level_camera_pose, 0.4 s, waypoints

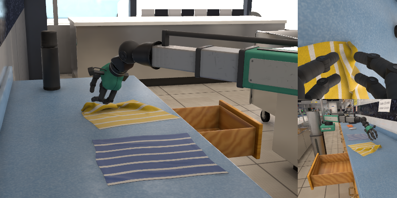R -175 356 1366, -48 69 53, -22 -69 69, 21, tips 19 -19 147, 18 17 147, -18 18 146, -18 -19 146. Camera 1184, 0 26 97, 100 -1 0
R456589592452569553478431569021t500500500i500500500m500500500r500500500

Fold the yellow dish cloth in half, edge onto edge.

R452591600435574519475456586030t500496500i500506500m500505500r500495500
